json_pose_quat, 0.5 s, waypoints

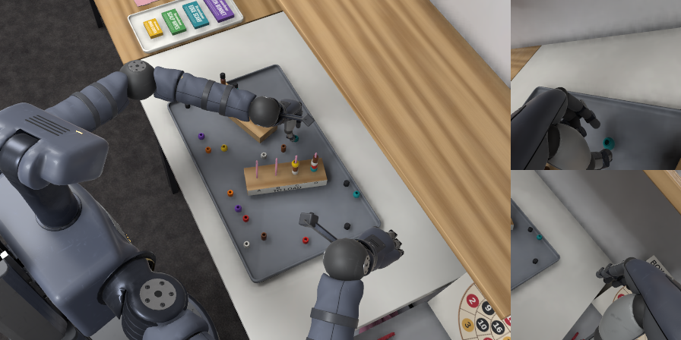R 440 -400 253, 0 0 -100, 100 0 0, 96, tips 15 -12 123, 21 106 124, 4 106 125, -13 107 122, -28 104 102. L 676 8 49, 8 -17 -98, -90 -43 0, 18, tips 15 -23 125, 15 -70 126, 6 -43 74, -10 -41 66, -22 -39 59. Camera -8 -575 1301, 35 38 -85, 73 -68 -1
{"right": {"position": [0.440, -0.400, 0.253], "rotation": [0.000, -0.707, -0.707, 0.001], "gripper": 0.096, "thumb": [0.015, -0.012, 0.123], "index": [0.021, 0.106, 0.124], "middle": [0.004, 0.106, 0.125], "ring": [-0.013, 0.107, 0.122], "little": [-0.028, 0.104, 0.102]}, "left": {"position": [0.676, 0.008, 0.049], "rotation": [0.049, 0.842, -0.531, 0.081], "gripper": 0.018, "thumb": [0.015, -0.023, 0.125], "index": [0.015, -0.070, 0.126], "middle": [0.006, -0.043, 0.074], "ring": [-0.010, -0.041, 0.066], "little": [-0.022, -0.039, 0.059]}}

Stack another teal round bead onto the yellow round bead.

{"right": {"position": [0.440, -0.401, 0.253]}, "left": {"position": [0.677, 0.006, 0.021], "rotation": [0.049, 0.842, -0.531, 0.082], "gripper": 0.007, "thumb": [0.015, -0.032, 0.125], "index": [0.015, -0.062, 0.126], "little": [-0.021, -0.039, 0.059]}}
